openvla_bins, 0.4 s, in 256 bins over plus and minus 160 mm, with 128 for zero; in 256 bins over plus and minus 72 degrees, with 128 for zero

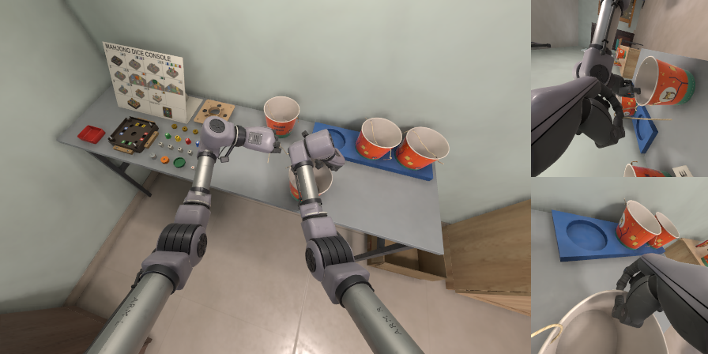R 229 -42 800, -12 51 85, 91 -30 30, 0, tips 16 37 108, 21 49 108, 5 45 65, -12 42 57, -27 39 52. L 31 -111 710, 47 -12 87, -86 -26 43, 0, tips 14 -42 109, 21 -49 110, 5 -45 62, -12 -43 56, -28 -40 51. Base. Head 0 62. Camera 1596, 0 -47 -88

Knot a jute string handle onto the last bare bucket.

129 148 118 128 149 168 0 128 128 128 128 128 128 128 128 128 128 128 128 128 128 128 128 126 130 128 128 128 0 128 128 128 128 128 128 128 128 128 128 128 128 128 128 128 128 128 128 128 128
